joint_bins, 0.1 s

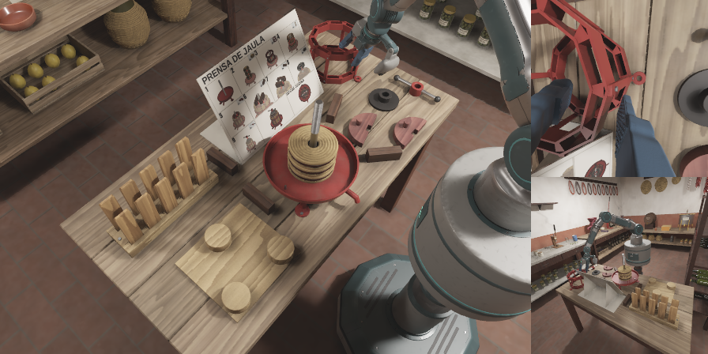R joints 35 58 86 14 19 -119, 610 -375 99, 28 -10 -95, -90 31 -30, 60. Torso joints 255. Base. Camera 171 669 1029, 35 -43 -83, -79 -62 -1

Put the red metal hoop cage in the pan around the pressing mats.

130 128 129 137 126 112 171 128 128 128 128
